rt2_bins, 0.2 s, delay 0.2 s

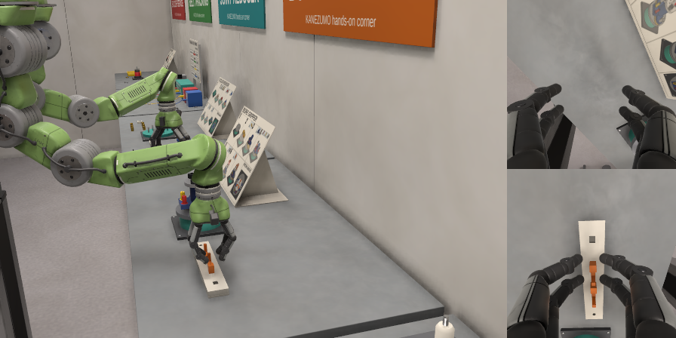R 476 -342 77, 0 0 -100, -100 0 0, 24, tips 18 -20 146, 18 20 147, -18 20 147, -18 -20 147. L 455 338 160, 0 0 -100, 81 -58 0, 90, tips 18 53 147, 18 -53 147, -18 -52 147, -18 53 147. Base. Camera 304 -1471 645, 23 93 -30, 97 -25 -3

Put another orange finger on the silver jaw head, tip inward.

0 126 128 117 128 128 128 208 128 128 128 128 128 128 128 128 128 128 128 128 128 128 128 128 128 128 73 128 128 128 128 128 128 128 128 128 128 128 128 128 128 128
